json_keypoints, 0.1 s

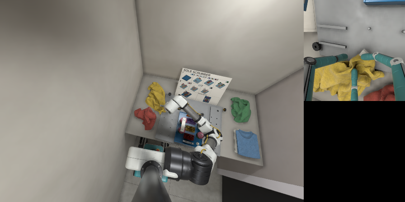R 467 -65 849, 36 5 -93, -80 52 -28, 36, tips 0 -24 200, 21 12 200, -21 13 200. Base. Camera 47 3 1901, 40 7 -92, 16 -99 0
{"arm": {"points": [424.2, -70.9, 960.8, 489.6, -79.9, 856.8, 444.8, -50.6, 841.0], "thumb": [0.0, -24.1, 199.9], "index": [21.0, 12.3, 199.5], "middle": [-21.1, 12.5, 199.6]}, "base": [0.0, 0.0, 0.000]}

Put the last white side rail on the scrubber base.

{"arm": {"points": [432.9, -64.2, 967.7, 486.2, -81.3, 857.9, 445.7, -44.8, 846.7], "thumb": [0.0, -24.2, 199.8], "index": [21.0, 11.9, 199.5], "middle": [-21.7, 13.1, 199.7]}, "base": [0.0, -0.1, 0.000]}
